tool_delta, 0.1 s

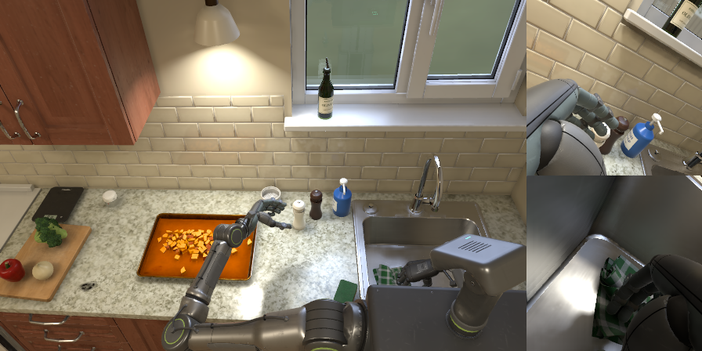R 505 1529 924, 1 100 0, -100 1 10, 45, tips 18 24 148, 25 87 150, 5 87 149, -15 87 145, -33 90 130. L 1 1121 993, 88 44 15, 17 0 -99, 80, tips 18 -7 148, 25 -104 149, 5 -105 149, -15 -105 145, -32 -106 130. Camera 2292, -4 68 73, 100 7 0

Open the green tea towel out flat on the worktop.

R500500507500500500499t500500500i500500500m500500499r500500500l500500500 L500500500500500500499t500500500i500500500m500500500r500499500l500499500
